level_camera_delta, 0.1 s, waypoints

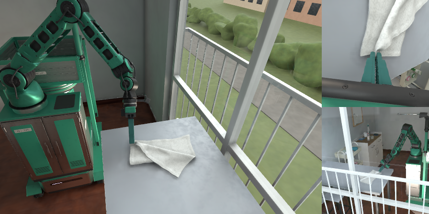R -108 674 667, 8 82 -57, 11 -57 -81, 4. Camera 1423, 3 57 82, 100 -5 0

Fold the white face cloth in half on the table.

R500500500500500500511
